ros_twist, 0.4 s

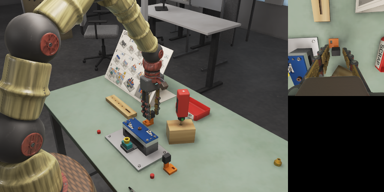R 617 122 66, -1 -1 -100, 99 -13 -1, 42. Camera -100 -562 735, 60 61 -51, 71 -70 0

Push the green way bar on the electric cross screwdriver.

twist: {linear: {x: 0.001, y: -0.002, z: 0.138}, angular: {x: 0.00, y: -0.01, z: 0.19}}
gripper: {position: 0.066}
